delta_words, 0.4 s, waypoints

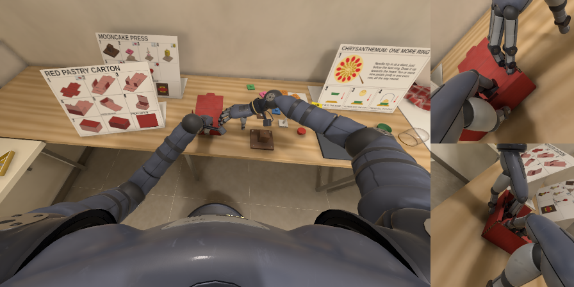R 81 569 425, -21 98 2, -97 -21 9, 96, tips 15 -12 123, 21 108 123, 4 106 125, -12 106 121, -29 104 102. L -36 586 397, 0 100 0, -25 0 -97, 3, tips 17 -46 122, 21 -66 125, 4 -63 124, -13 -60 120, -28 -63 109. Base. Camera 615, 0 87 50, 100 0 0

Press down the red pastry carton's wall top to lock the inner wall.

R left 5 up 8 near 2 cw 1t500500500i499495502m500499500r500500500 L down 1 cw 1 close 3t501475486i499520493m500511495r500502499l500499500 B500500500
